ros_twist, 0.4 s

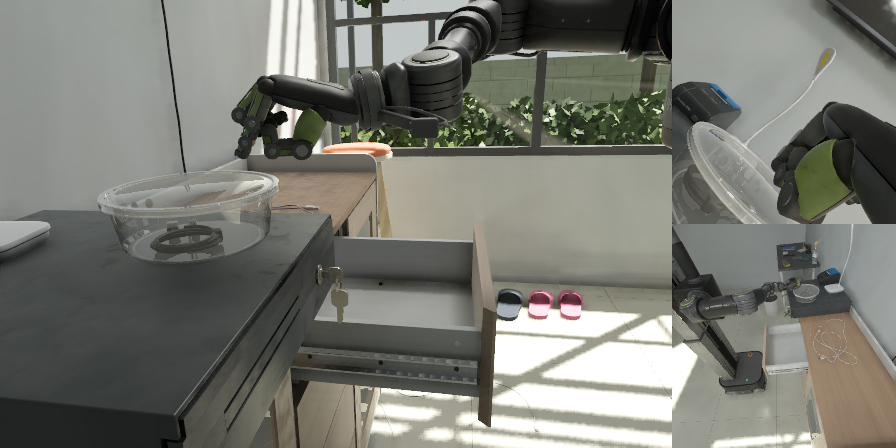R 592 173 333, 67 20 -71, 68 23 70, 0, tips 23 46 75, 21 53 110, 6 50 71, -12 47 64, -27 43 58. Camera 377 673 409, 23 -93 -29, -97 -22 -4

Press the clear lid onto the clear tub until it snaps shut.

twist: {linear: {x: -0.075, y: -0.011, z: -0.011}, angular: {x: 0.18, y: -0.54, z: -0.18}}
gripper: {position: 0.000}
thumb: {thumb_x: 0.000, thumb_y: 0.000, thumb_z: 0.000}
index: {index_x: 0.000, index_y: 0.000, index_z: 0.000}
middle: {middle_x: 0.000, middle_y: 0.000, middle_z: 0.000}
ring: {ring_x: 0.000, ring_y: 0.000, ring_z: 0.000}
little: {little_x: 0.000, little_y: 0.000, little_z: 0.000}
